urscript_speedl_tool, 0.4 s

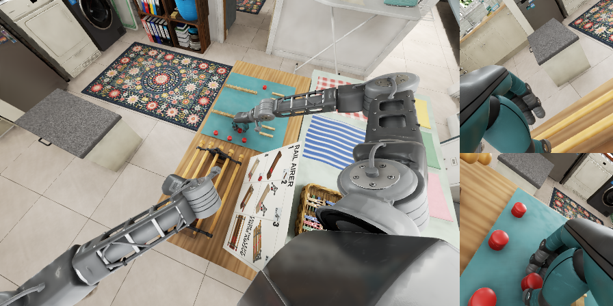R 55 698 461, 0 100 -1, -90 1 44, 16, tips 15 30 124, 24 61 125, 5 61 125, -10 43 56. L -170 553 118, -8 100 4, 92 9 -38, 28, tips 15 -25 124, 24 -68 125, 6 -68 125, -10 -40 66. Base. Camera 1588, 0 91 42, 100 0 0

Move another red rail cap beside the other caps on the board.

speedl(in_tool([0.000, 0.000, 0.000, 0.00, 0.00, 0.00]), a=5) # right
rq_move(170) # right
set_thumb([-0.002, -0.046, 0.006]) # right
set_index([0.002, 0.038, 0.004]) # right
set_middle([0.000, 0.037, 0.004]) # right
set_ring([0.000, -0.003, 0.005]) # right
speedl(in_tool([0.000, 0.000, 0.000, 0.00, 0.00, 0.00]), a=5) # left
rq_move(182) # left
set_thumb([0.000, 0.000, 0.000]) # left
set_index([0.000, 0.000, 0.000]) # left
set_middle([0.000, 0.000, 0.000]) # left
set_ring([0.000, 0.000, 0.000]) # left
set_base([0.000, 0.000, 0.000])
